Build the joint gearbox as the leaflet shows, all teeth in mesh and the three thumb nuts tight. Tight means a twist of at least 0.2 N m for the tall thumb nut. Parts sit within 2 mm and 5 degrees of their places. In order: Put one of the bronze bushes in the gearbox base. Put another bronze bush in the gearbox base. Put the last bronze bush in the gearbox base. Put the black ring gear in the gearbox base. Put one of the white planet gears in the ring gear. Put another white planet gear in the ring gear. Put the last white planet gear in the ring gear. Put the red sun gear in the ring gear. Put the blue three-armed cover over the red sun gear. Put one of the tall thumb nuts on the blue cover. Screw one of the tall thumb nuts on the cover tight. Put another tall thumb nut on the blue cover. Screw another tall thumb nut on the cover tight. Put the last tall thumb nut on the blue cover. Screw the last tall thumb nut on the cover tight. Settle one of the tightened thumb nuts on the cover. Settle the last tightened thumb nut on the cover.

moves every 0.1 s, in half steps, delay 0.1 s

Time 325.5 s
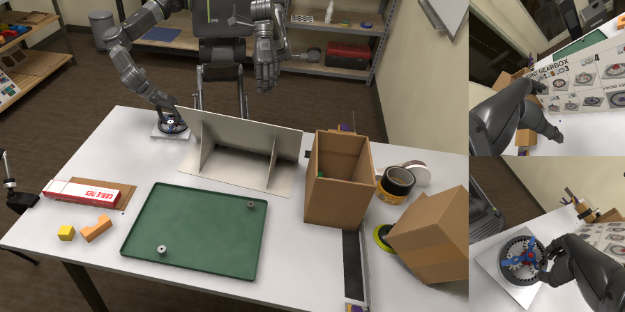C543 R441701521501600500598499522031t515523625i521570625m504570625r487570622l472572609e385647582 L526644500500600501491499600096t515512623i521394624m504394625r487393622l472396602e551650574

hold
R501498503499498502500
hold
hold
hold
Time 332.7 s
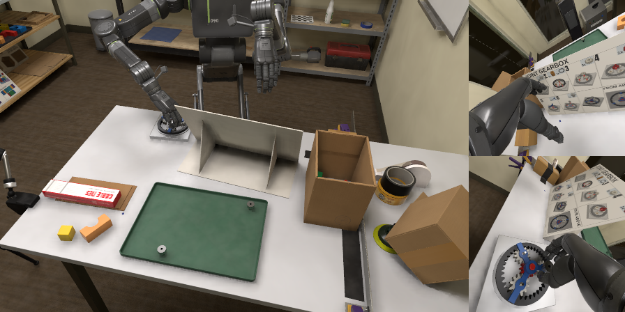C543 R442705522501600500585500447033t515522624i521570626m504571625r488572621l473573610e374646594 L526644500500600501491499600096t515512623i521394624m504394625r487393622l472396602e551650574

R493490497
R499482502
R501478503
R501474503
R501478503
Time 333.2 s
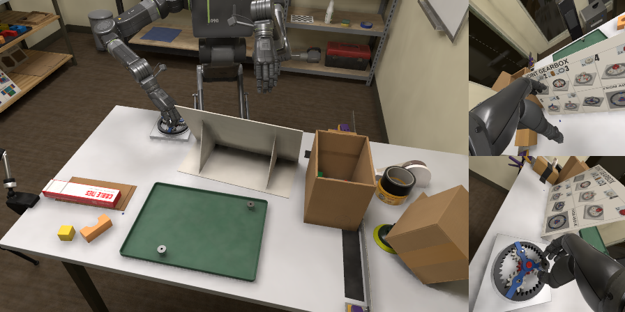C543 R441702521500600500585500447033t515522624i521570626m504571625r488572621l473573610e373644594 L526644500500600501491499600096t515512623i521394624m504394625r487393622l472396602e551650574

R501482503
hold
hold
hold
R502498501500486500500i500499500r500499500l500499500
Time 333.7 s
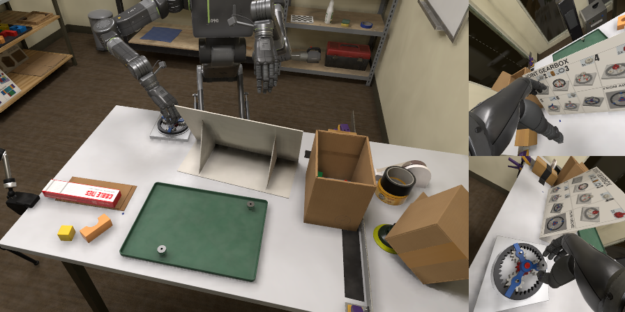C543 R441700521500600500585500447033t515522624i521570626m504571625r488572621l473573610e373644594 L526644500500600501491499600096t515512623i521394624m504394625r487393622l472396602e551650574

R502500501500470500500t500501500m500499500
R502500501500460500500
R500500500498458499500t500501500
R500500500500458500500
R500500500500456500500
